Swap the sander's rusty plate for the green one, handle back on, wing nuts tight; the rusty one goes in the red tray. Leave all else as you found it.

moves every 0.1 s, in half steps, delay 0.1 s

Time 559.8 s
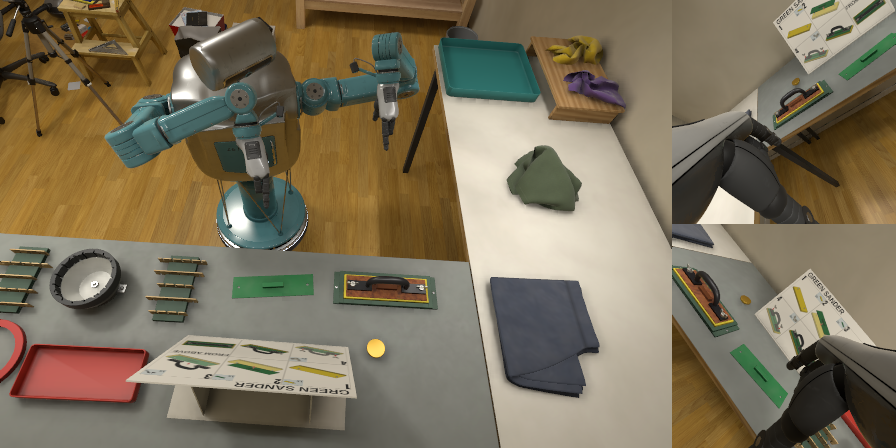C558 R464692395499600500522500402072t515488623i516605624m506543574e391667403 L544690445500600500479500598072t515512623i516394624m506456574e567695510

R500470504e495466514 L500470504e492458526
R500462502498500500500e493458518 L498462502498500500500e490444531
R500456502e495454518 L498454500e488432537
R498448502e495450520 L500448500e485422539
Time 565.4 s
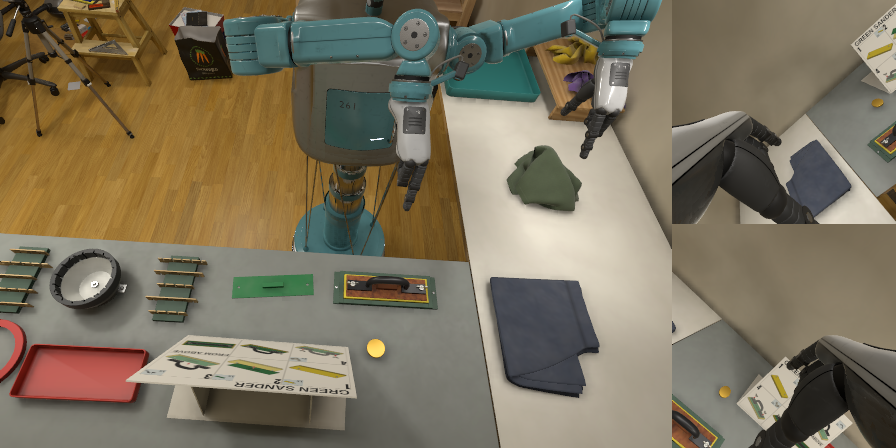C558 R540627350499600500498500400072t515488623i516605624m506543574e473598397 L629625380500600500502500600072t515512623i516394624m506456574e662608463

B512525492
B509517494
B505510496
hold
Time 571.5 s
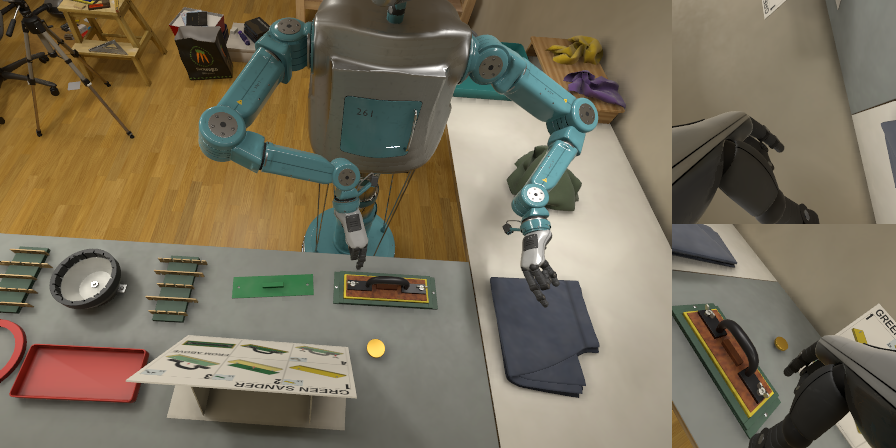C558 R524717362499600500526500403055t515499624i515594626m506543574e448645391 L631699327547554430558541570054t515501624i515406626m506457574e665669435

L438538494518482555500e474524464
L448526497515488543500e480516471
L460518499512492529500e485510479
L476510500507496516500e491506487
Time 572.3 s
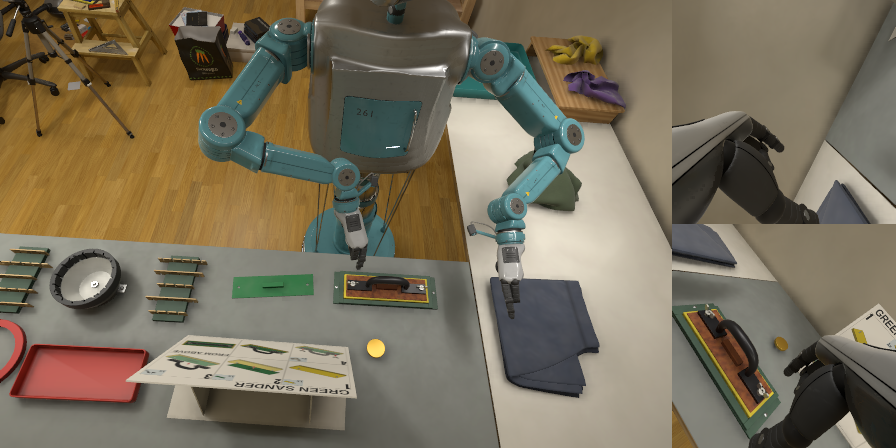C558 R524717362499600500526500403055t515499624i515594626m506543574e447646391 L616708326526580445527549583054t515501624i515406626m506457574e660674428

hold
R502500502
R507502508504502494500e502498500
R515506519513506487500e500498500
R522508529521512479500
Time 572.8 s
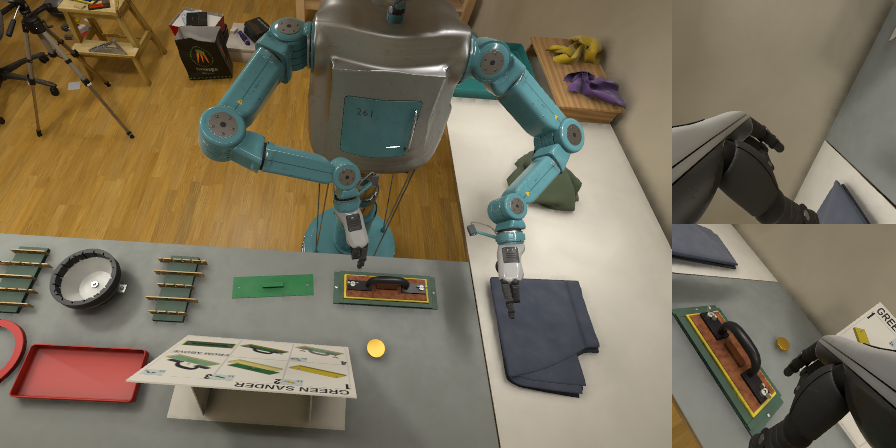C558 R526718365506600506523505403055t515499624i515594626m506543574e448645391 L616708326526580445527549583054t515501624i515406626m506457574e660674428

R533506540530516474500e500504500
R543502551538522468500e502500498
R552498559547528461500e502502500
R560490566557534456500e500506502
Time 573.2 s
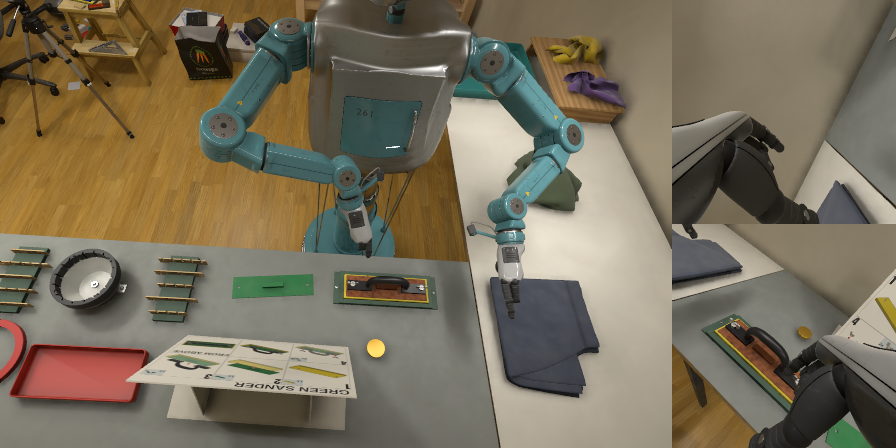C558 R535718376529592528512526404055t515499624i515594626m506543574e448646391 L616708326526579445527549583054t515501624i515406626m506457574e660674428

R564476570565540454500e500506502
R568464571573546453500e500508500
R572448565583552451500e500508500
R575432555591558452500e500510502
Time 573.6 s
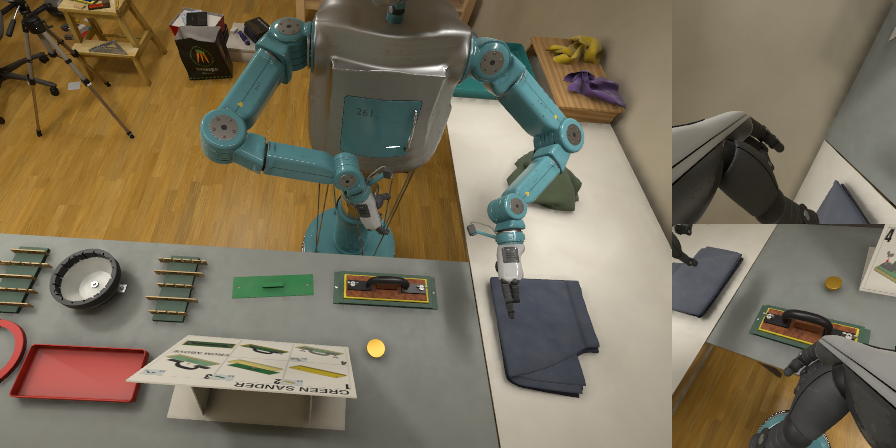C558 R554707394574544551499576435055t515499624i515594626m506543574e448648391 L616708326526580445527549583054t515501624i515406626m506457574e660674428

R572418541599564454500e500510502
R565410524609566457500e500510502
R556406504617568459500e500512502
R547408481623570462500e500512502
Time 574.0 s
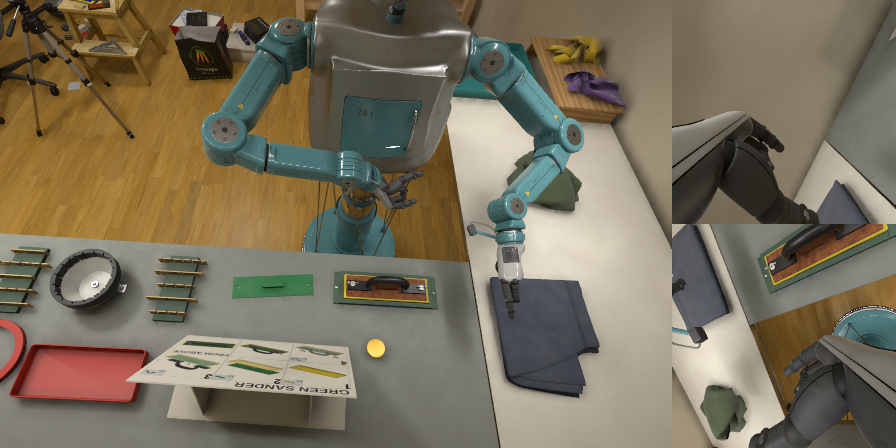C558 R569685396598486517512599511055t515499624i515594626m506543574e449650392 L616708326526580445527549583054t515501624i515406626m506457574e660674428

R537416462629568464500e500514504
R525428448632566466500
R512446435632564468500
R501464430632562468500
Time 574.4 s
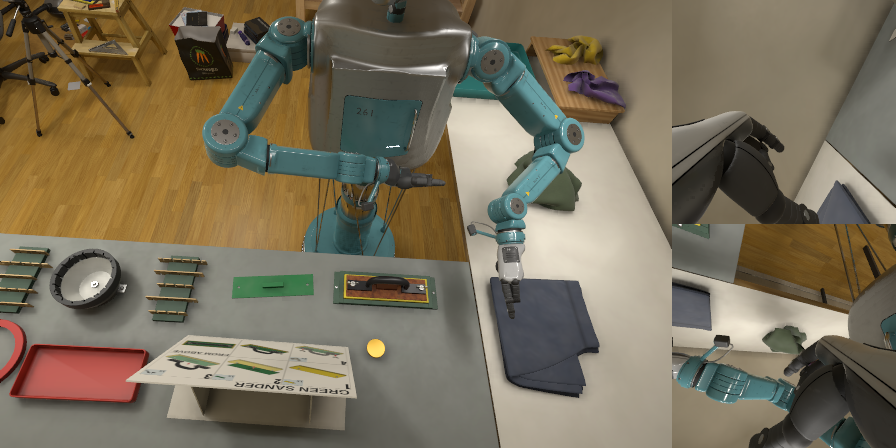C558 R573671383587478456548555568055t515499624i515594626m506543574e449652392 L616708326526579445527549583054t515501624i515406626m506457574e660674428

R491482427632560468500
R484502433628556468500e500518504
R478518440622554470500
R475530448616554471500
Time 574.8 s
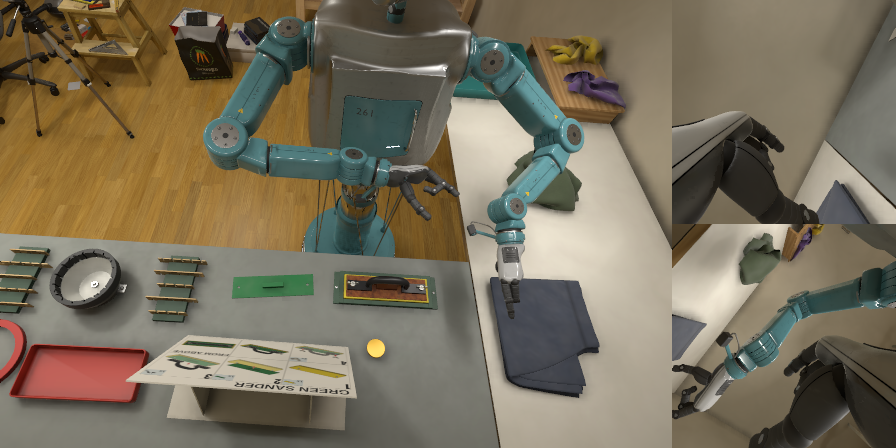C558 R568674365556531423582467546055t515499624i515594626m506543574e449655393 L616708326526580445527549583054t515501624i515406626m506457574e660674428

R473540460608552475500e502510502
R470544472598550476500e502504500
R471546482589548480500e502506500
R473546490579544483500e502508502
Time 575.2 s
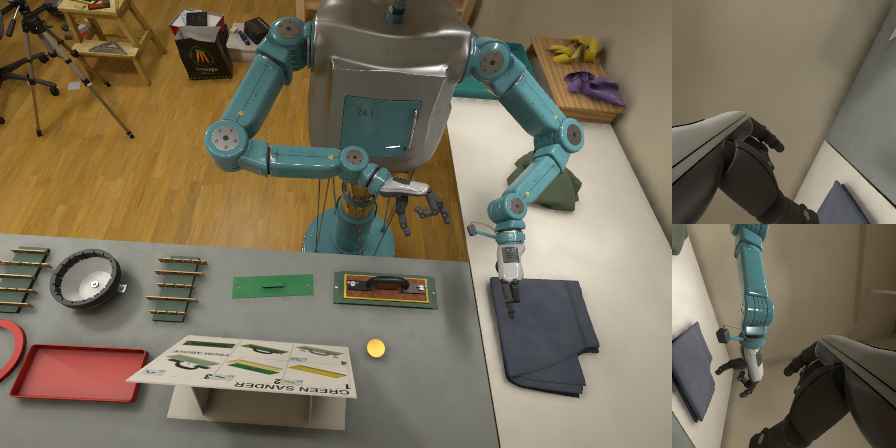C558 R561684360540570441581443488055t515499624i515594626m506543574e449657393 L616708326526579445527549583054t515501624i515406626m506457574e660674428

R474542498569540486500e502506502
R476538502559536490500e502504500
R480532507549532491500e502504500
R486524507536524494500e502504500
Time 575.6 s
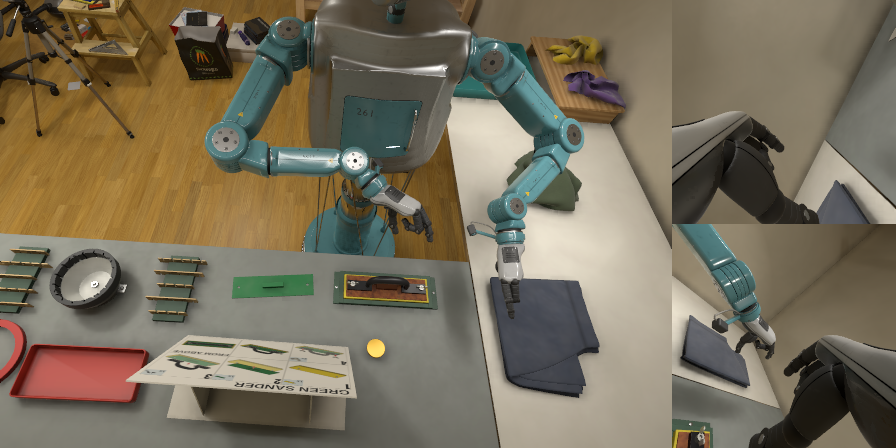C558 R556693361534588467567452443055t515499624i515594626m506543574e449658394 L616708326526580445527549583054t515501624i515406626m506457574e660674428

R490518505526518498500e502502500
R492512503516512499500e502500500
R496506502508506499500
hold
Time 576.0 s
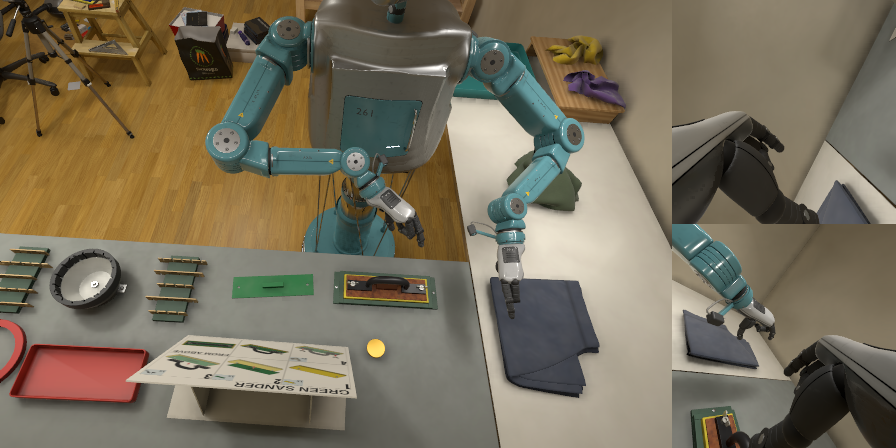C558 R554696363533591476560460431055t515499624i515594626m506543574e449659394 L616708326526579445527549583054t515501624i515406626m506457574e660674428

hold
R496502500500500502500 L494500504504500500500
R476516496506510506500 L468504524516502505500
R452532493513522513500 L439508548527506512500
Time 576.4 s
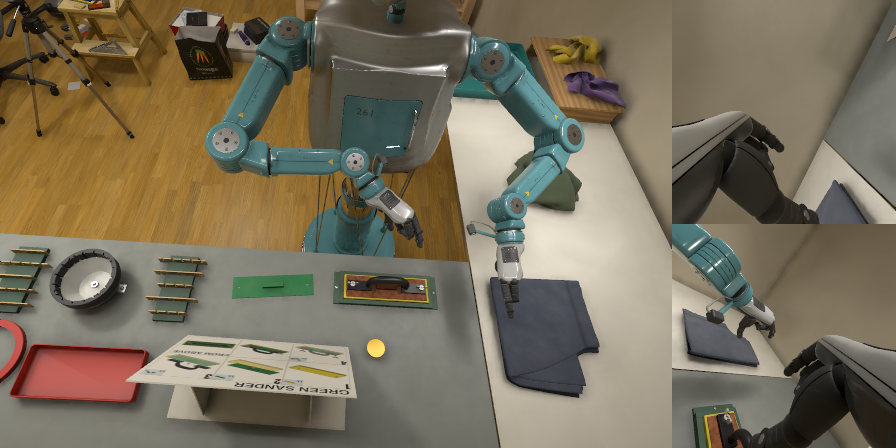C558 R550699362529593478557464426055t515499624i515594626m506543574e449659394 L612709329523584451527543586054t515501624i515406626m506457574e660674427

R440540492519526515500 L424514559535508512500
R438540494519526517500e486494503 L422516559537508512500
R438542494519528517500e488494503 L422516557537508512500
R436542492519528517500e490496505 L422516557537508514500
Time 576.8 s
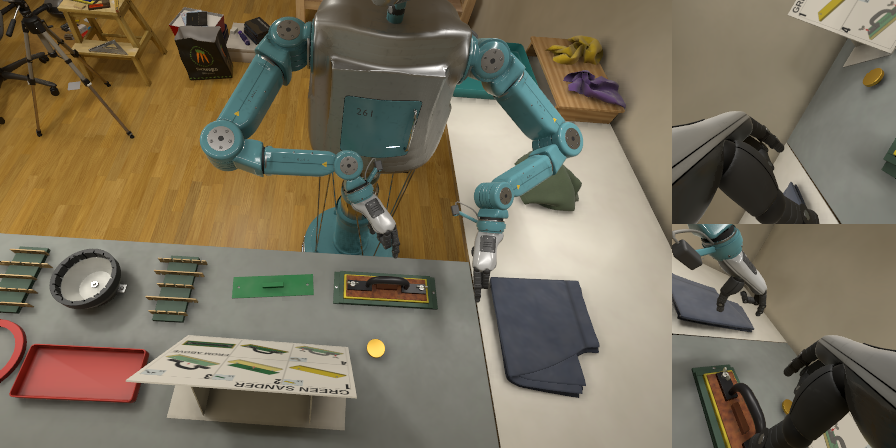C558 R536708361514598487544482412055t515499624i515594626m506543574e446658395 L594713343512596474529522593054t515501624i515406626m506457574e657675423

R438542492519528517500e492498505 L422512557535508514500
R440540492517526517500e494500504 L426512557535508512500
R448534493515524515500 L439510548529506510500
R458528491513520513500 L454510537524504508500
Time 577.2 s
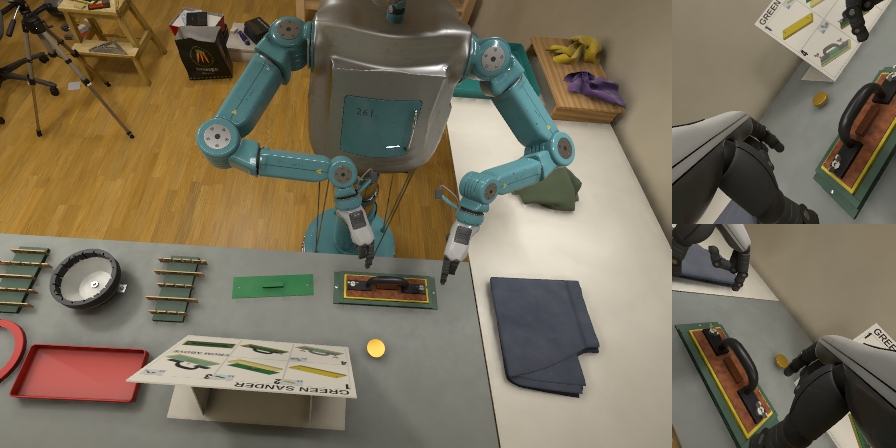C558 R524716360501600498528497404055t515499624i515594626m506543574e444658397 L579716354503600496533503594054t515501624i515406626m506457574e651678417

R478516497 L475506520514502505500
hold
R500500500
R500500500500500500500
R500506498 L500506500
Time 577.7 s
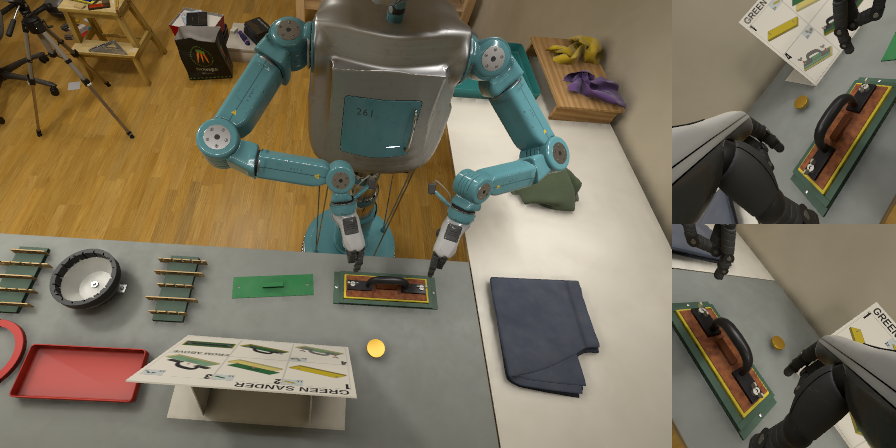C558 R522717360499600499526500403055t515499624i515594626m506543574e444659397 L577716356501600500533499594054t515501624i515406626m506457574e649679416

R501538492 L501538508
R503574486 L501572518
R503588484e518538505 L501584520
R503580486 L499578518
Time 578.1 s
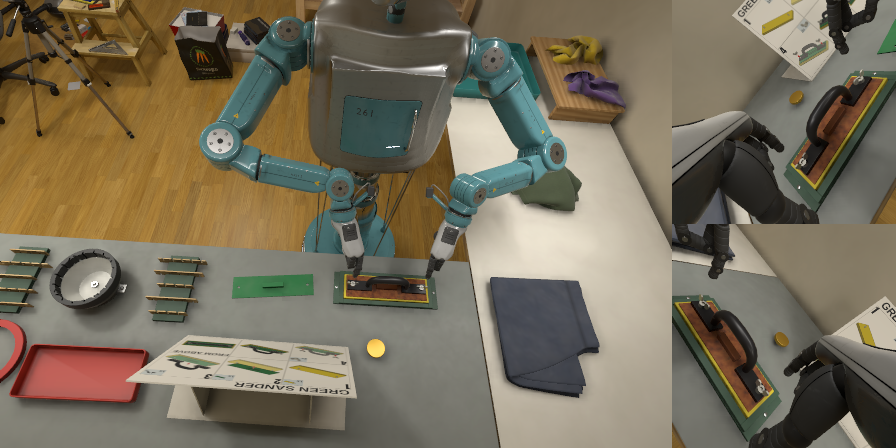C558 R522728358499600500526500403055t515499624i515594626m506543574e446665398 L577727359501600501533499594054t515501624i515406626m506457574e649683421

R503560490 L497560512e497514518
R506540496 L496540506e495508508
R512520505 L488518497
R517506513 L481504491
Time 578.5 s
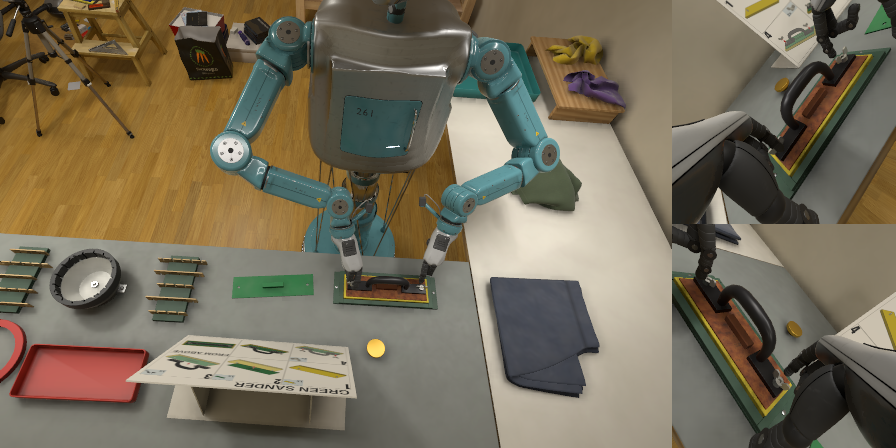C558 R523739356499600500526500403055t515499624i515594626m506543574e449669398 L577738361501600500533499594054t515501624i515406626m506457574e647686423

R517498519 L483498481
R511498523 L490498475
R502500526 L500498474
R494500528i501497500 L510500473i500495499
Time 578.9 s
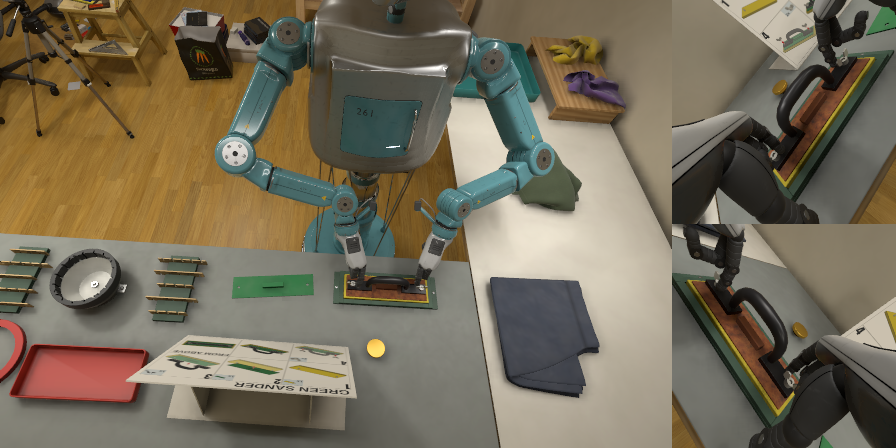C558 R526739360499600499526499403056t515499624i514597625m506543574e450671399 L574738357501600501533499594053t515501624i515410626m506457574e644687420

R484500523 L518500477
R475500516i501494501 L525500484i500494498
R470500504 L530500494
R470500494i500493501 L532500502i498495499
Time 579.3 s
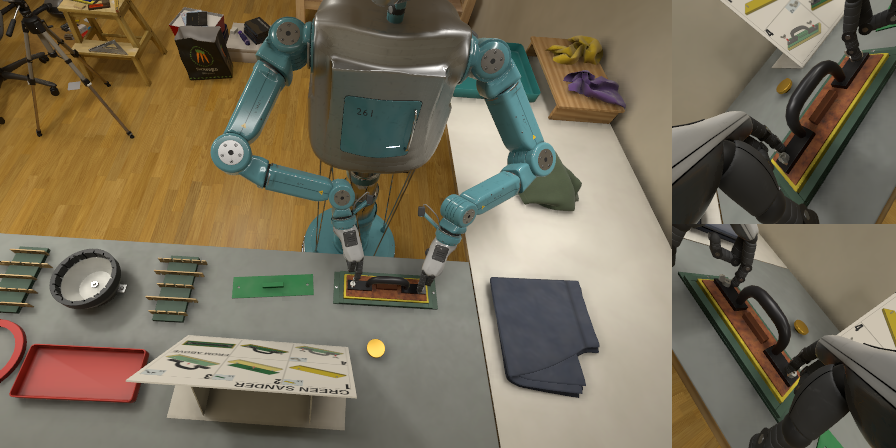C558 R522739364500600499526499403056t515499624i517596625m506543574e446671401 L578738353501600500534499594055t515501624i517404625m506457574e646685420

R475500482i499495500 L525500514
R482500473i498498500e494486496 L519500521i497501500
R490500469i497501500 L508500527i498504501
R502500470i497503500 L498500528i498506501
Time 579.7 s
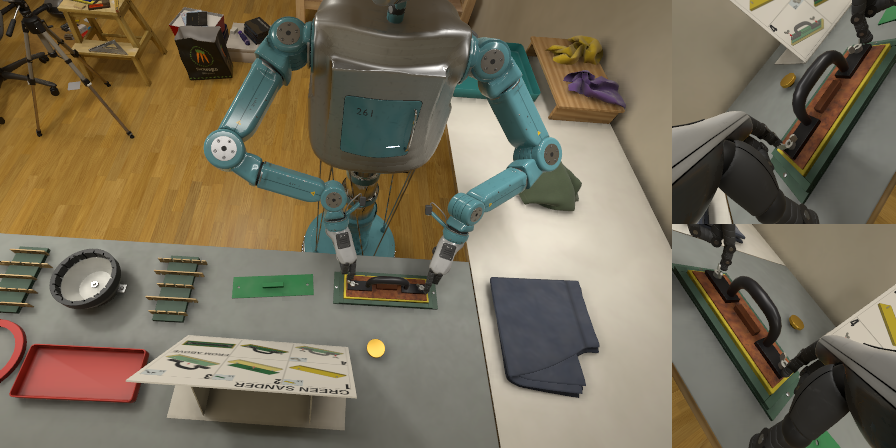C558 R519739360500600500526500404052t515499624i516588626m506543574e444669401 L581738357501600500533500594058t515501624i514399624m506457574e650684423

R512498475i498505499 L486500525i499508502
R519498481i498507499 L477500519i501509502
R529498490i499509499 L471500510i502510502
R532498500i501510499 L468500504i504509502
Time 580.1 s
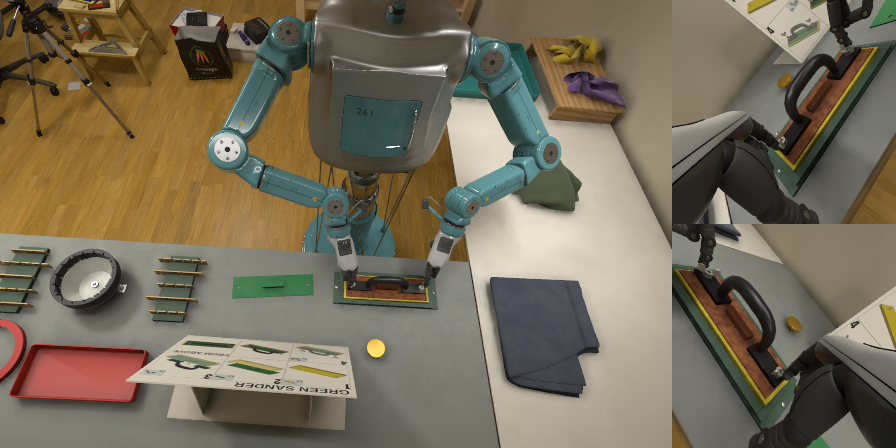C558 R521739356499600500525500403052t515499624i513589626m506543574e448669399 L579738360501600500532500595056t515501624i511402624m506457574e648686423

R529498512 L470502494i505508501
R519500519i503504499 L473502486i505506501
R508500527i503500500 L479502483i506503501
R496500528i502497501e494500504 L485502479i506498501
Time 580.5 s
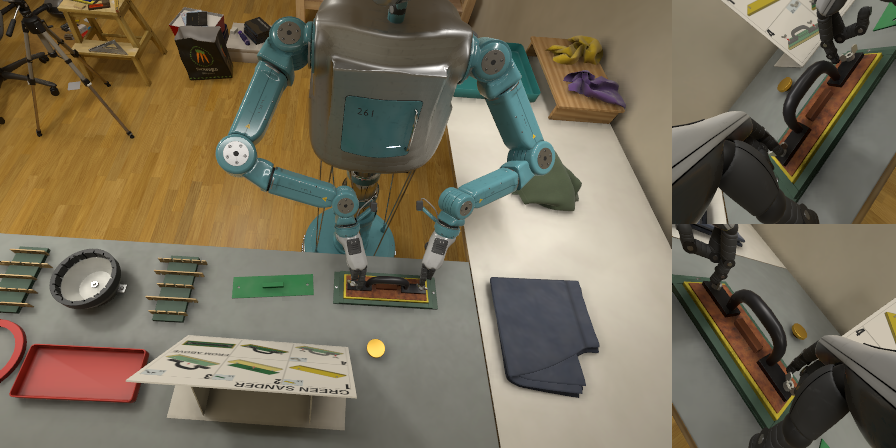C558 R527739360499600499526500403058t515499624i515600624m506543574e451671399 L576737356502600499531500595050t515501624i512415625m506457574e645687421

R484500523i501496501e486496505 L497504480i506494501
R479500517i500496501 L509506483i506489500
R473500508 L519506489i505484500
R472500498i499498500 L524506498i503480499
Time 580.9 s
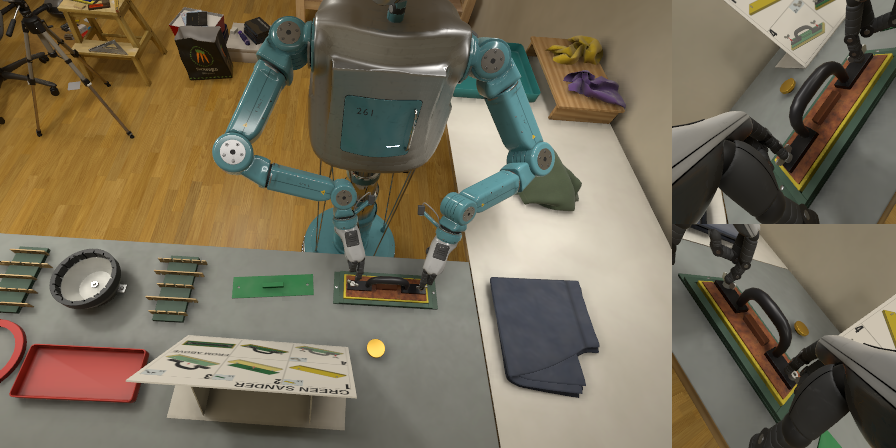C558 R523739364499600499526499403055t515499624i516595625m506543574e446670401 L577737353501600500532500595048t515501624i518419626m506457574e646686420

R475500488 L526506508i501485498
R481500483 L521502517i497498499
R486500475 L512500525i496503500
R494500470i499502500 L500500528i497504500
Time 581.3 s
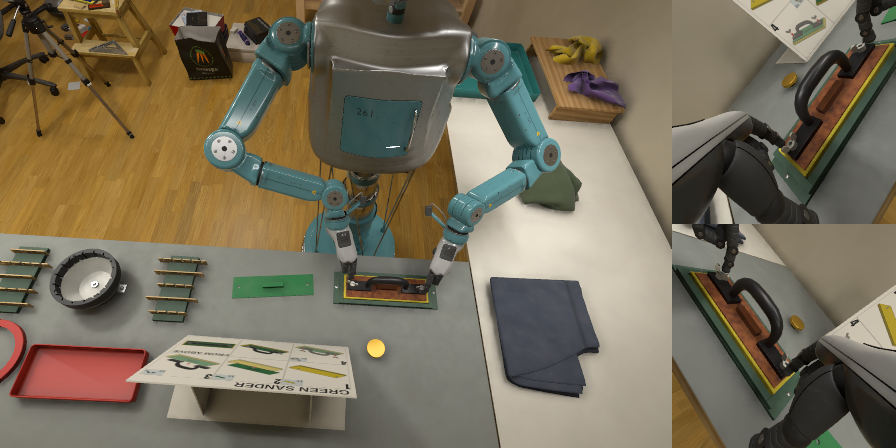C558 R519739362500600500526500403054t515499624i516592626m506543574e444669401 L582738356501600500533499594057t515501624i518402625m506457574e649684423

R506498470i499503499 L492500526i498505500e508498507
R518498475i499506499 L484500525i499507501
R525498482i499508499 L477500517i500507501
R531498492i500509499 L471502508i501506501
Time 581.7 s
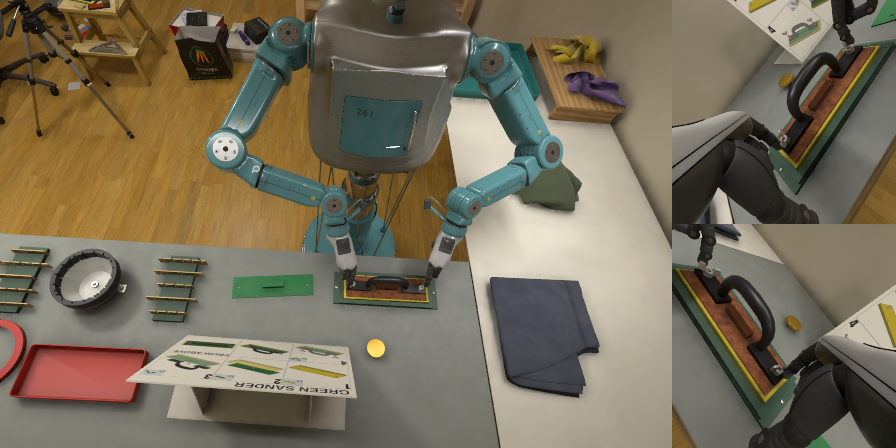C558 R520739357499600500525500403053t515499624i514591626m506543574e447669399 L580738360501600500533499595056t515501624i513404625m506457574e649685424

R530498506e523500487 L470502496i502504501
R527500516 L473500484
R519500523i502501500 L479498477i503499501
R510500529i502499501 L490498473i502497500
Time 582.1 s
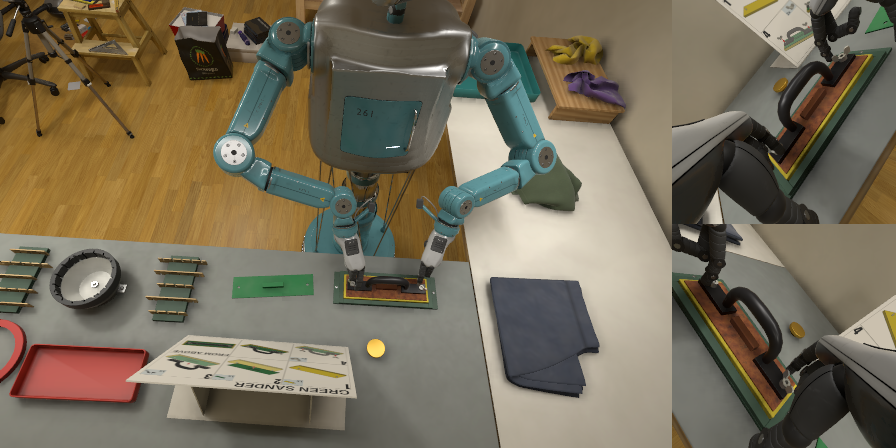C558 R526739358499600499525500403058t515499624i514600624m506543574e451670398 L575738359501600501533499594052t515501624i515411626m506457574e645687421

R496500528i502496501 L504500474i501495500
R486502523i501494501 L514500475i500492499
R481502515i501492501 L521500481i500491499
R480500507i500493501 L525500490i499491498
